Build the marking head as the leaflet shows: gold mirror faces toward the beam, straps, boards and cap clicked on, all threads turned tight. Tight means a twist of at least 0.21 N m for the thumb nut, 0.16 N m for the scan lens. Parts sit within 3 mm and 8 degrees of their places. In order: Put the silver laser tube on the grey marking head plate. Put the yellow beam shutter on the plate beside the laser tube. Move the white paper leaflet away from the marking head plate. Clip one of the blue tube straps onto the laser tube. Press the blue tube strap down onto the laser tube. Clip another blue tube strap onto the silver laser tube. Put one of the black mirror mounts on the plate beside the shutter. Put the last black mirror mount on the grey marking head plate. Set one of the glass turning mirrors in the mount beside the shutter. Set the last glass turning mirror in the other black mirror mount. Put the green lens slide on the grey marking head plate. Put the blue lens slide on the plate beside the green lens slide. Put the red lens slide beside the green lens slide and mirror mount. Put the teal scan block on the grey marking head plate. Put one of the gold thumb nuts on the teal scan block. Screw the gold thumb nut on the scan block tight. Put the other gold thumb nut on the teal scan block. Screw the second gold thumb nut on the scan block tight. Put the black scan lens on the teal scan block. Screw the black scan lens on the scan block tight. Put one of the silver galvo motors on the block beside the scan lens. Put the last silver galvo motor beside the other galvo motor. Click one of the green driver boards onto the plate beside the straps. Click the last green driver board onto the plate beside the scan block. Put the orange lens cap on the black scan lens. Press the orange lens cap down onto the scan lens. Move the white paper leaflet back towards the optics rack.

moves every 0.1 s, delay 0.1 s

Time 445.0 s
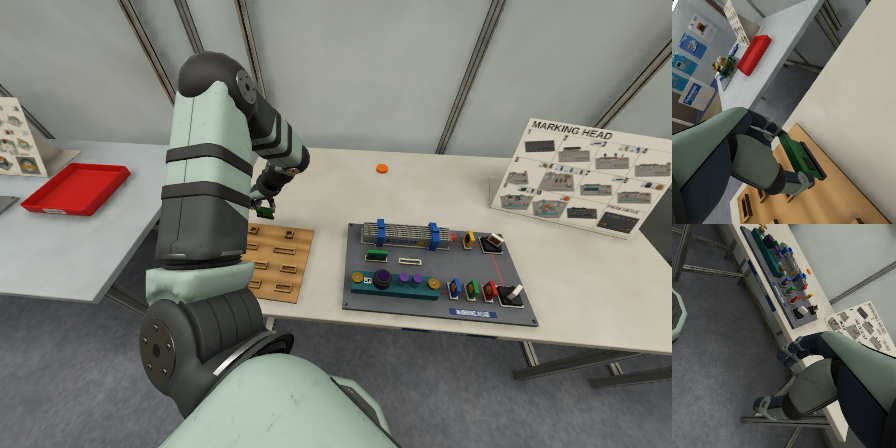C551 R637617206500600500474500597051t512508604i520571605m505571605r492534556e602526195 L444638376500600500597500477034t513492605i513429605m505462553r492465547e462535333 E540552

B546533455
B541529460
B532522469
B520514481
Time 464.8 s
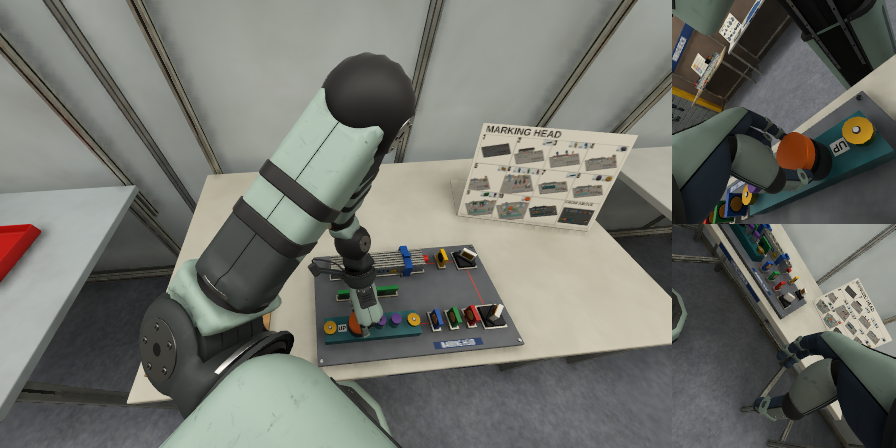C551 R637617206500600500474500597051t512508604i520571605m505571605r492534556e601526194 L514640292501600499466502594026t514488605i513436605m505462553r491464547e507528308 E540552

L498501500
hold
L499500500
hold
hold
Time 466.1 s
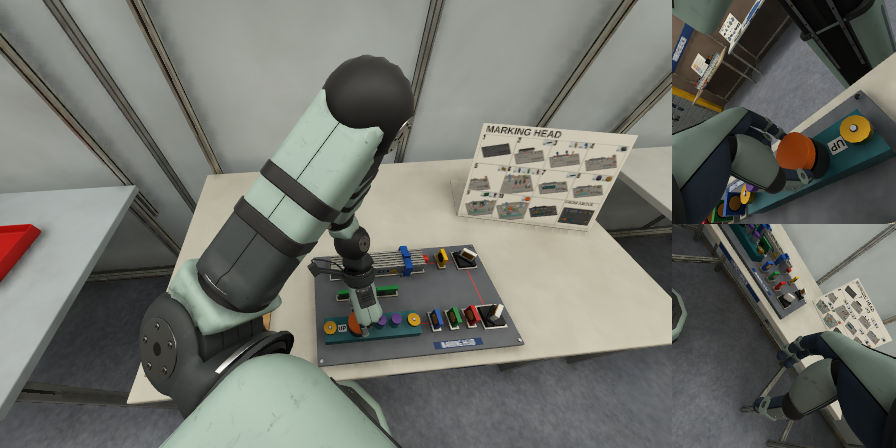C551 R637617206500600500474500597051t512508604i520571605m505571605r492534556e602526194 L514641292501600498466502594026t514488605i513436605m505462553r491464547e507528309 E540552

L499503501
hold
hold
hold
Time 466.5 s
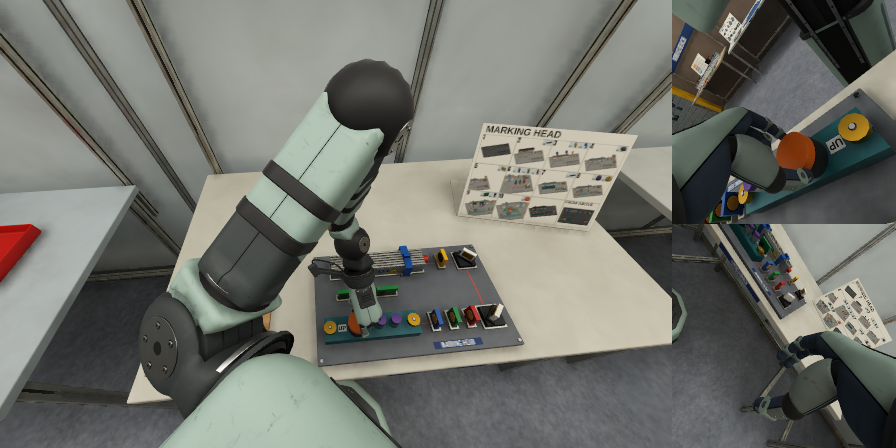C551 R637617206500600500474500597051t512508604i520571605m505571605r492534556e601526194 L514642293501600498466502594026t514488605i513436605m505462553r491464547e507530310 E540552

Lt500493499i500508499
Lt500501500i500501500
Li500499500
Lt500501500
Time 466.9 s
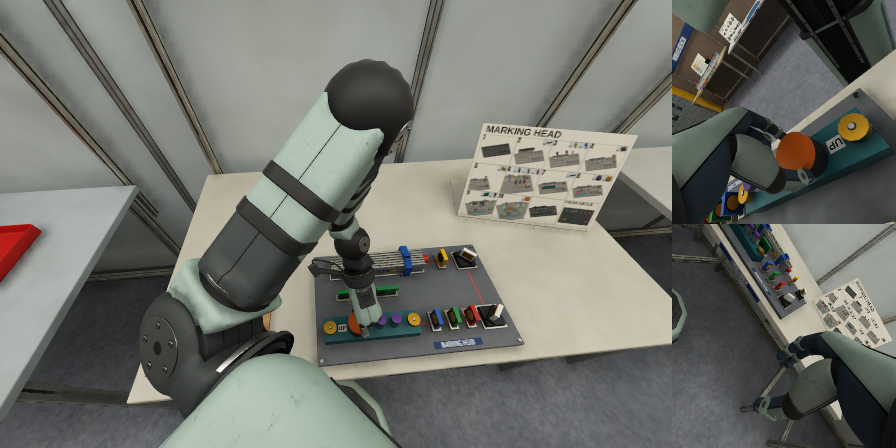C551 R637617206500600500474500597051t512508604i520571605m505571605r492534556e602526194 L514642293501600498466502594028t514489605i513434606m505462553r491464547e507530309 E540552

Lt500501500
L498499500i501500500
L499494500t500505500i500496500
L499489499501500500500t499507500i500491500m500501504r500501504
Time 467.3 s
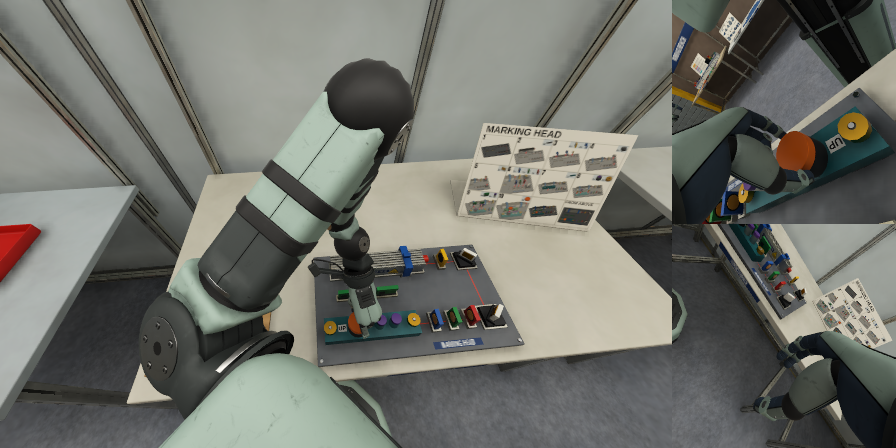C551 R637617206500600500474500597051t512508604i520571605m505571605r492534556e602526194 L514642293501600499466502594030t514490605i514432606m505462553r491464547e507529309 E540552

L499488499t499509500i499488500m500500505
L499489499501500501500t499506500i499493500m500500505r500501504
Li499498500m500500505r501501504
L498498500m500501504r501501504
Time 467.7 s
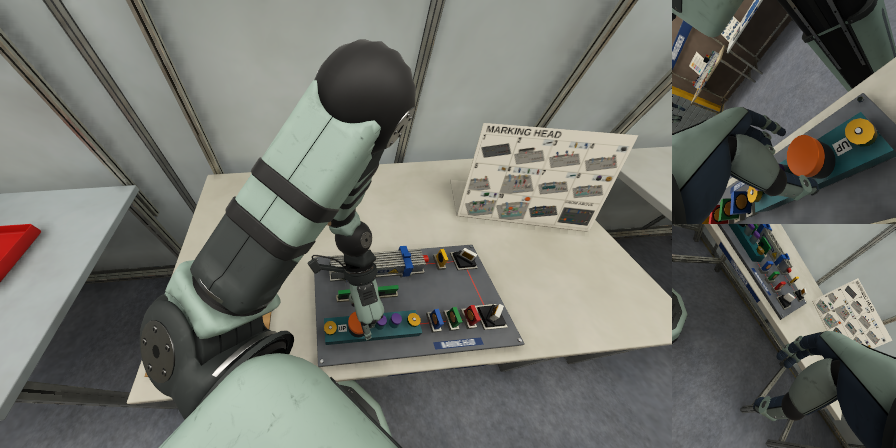C551 R637617206500600500474500597051t512508604i520571605m505571605r492534556e602526194 L514637293500600500466500594044t513499605i513421606m505463558r491465551e506525306 E540552

Li500501500r500501504
hold
Lm500500501
Lt513492501i501494498m500499505r500500501
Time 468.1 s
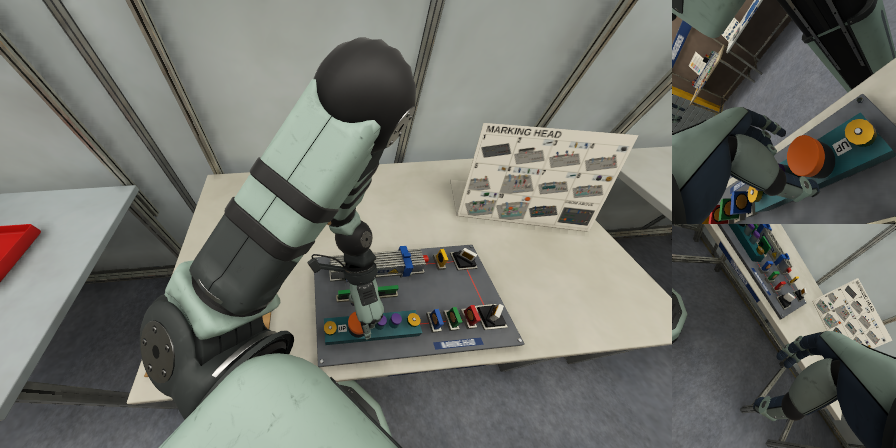C551 R637617206500600500474500597051t512508604i520571605m505571605r492534556e602526194 L514637293500600500466500594044t513499605i512422606m505464562r491466555e506525305 E540552

Lt537472495i503480494m498490528r500500515
Lt547450481i507466484m497454543r498481539
Lt531436466i508467480m498417522r495438540
Lt499439462i507480484m500420493r494416510
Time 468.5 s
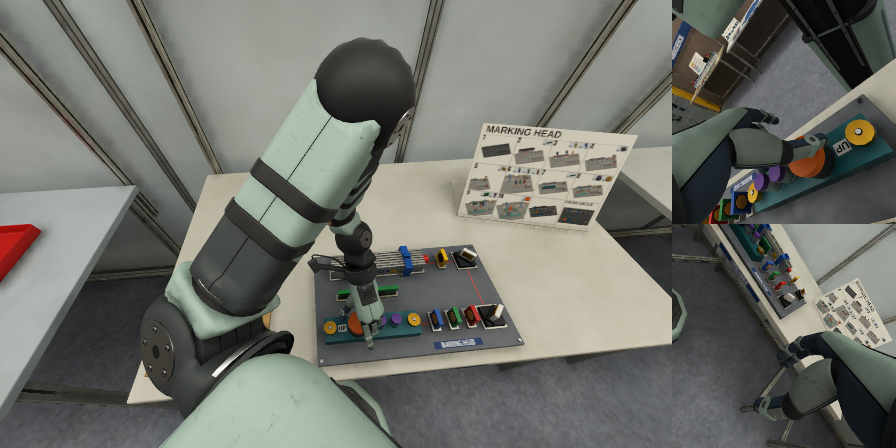C551 R637617206500600500474500597051t512508604i520571605m505571605r492534556e602526194 L514637293500600500466500594035t558464595i517395596m502438603r490459586e506525305 E540552

Lt486461474r496434487
Lt488482488i501496496m501490493r499477489
Lt494497499i497506507m500506505r500497497
Lt496510507i492532521m500540517r501517509
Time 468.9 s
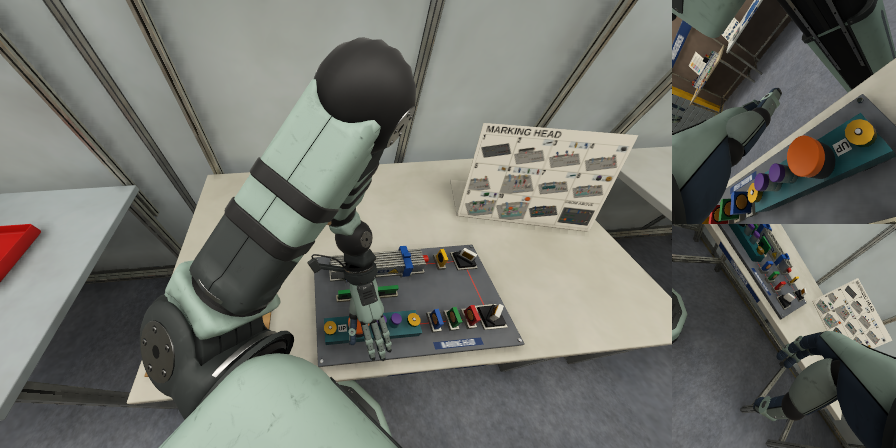C551 R637617206500600500474500597051t512508604i520571605m505571605r492534556e602526194 L514637293500600500466500594024t551415563i522381583m503376590r485385588e506525305 E540552

Lt490523511i493559524m500575500r503558508
Lt481534507i495562513m502573472r506577479
Lt474536497i500547501m503545461r505558459
Lt479526494i501524497r503523465
